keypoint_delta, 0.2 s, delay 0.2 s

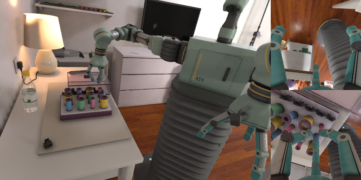R -167 392 853, -8 100 -3, 97 8 24, 22, tips 0 -19 146, 17 10 146, -17 10 146. L 302 285 314, 0 100 0, -90 0 45, 142, tips 0 82 147, 71 -41 147, -71 -41 147. Base. Camera 553, 6 45 89, 99 -14 0

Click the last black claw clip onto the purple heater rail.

R466513385499502519510500495t500500500i500501500m500500500 L500500500 B500500500
